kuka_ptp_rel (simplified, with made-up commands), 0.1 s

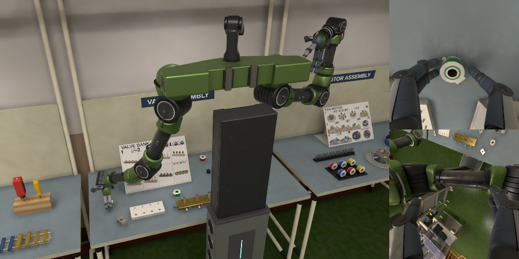R joints 69 68 109 3 111 -2, 163 -448 1665, -18 50 -85, 36 -77 -53, 126, tips 0 -75 146, 12 74 147, -12 74 147. L joints 46 18 48 43 -47 105, 461 540 842, 0 0 -100, 100 -6 0, 56, tips 0 37 146, 12 -36 146, -12 -36 147. Torso joints 843. Base. Camera -1059 483 2111, 84 -26 -48, -30 -95 0

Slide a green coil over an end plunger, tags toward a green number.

L: GRIP(54.0)
L: SET_thumb({thumb_x 0.0, thumb_y -2.6, thumb_z 0.0})
L: SET_index({index_x 0.0, index_y 2.7, index_z 0.1})
L: SET_middle({middle_x 0.0, middle_y 2.6, middle_z 0.0})
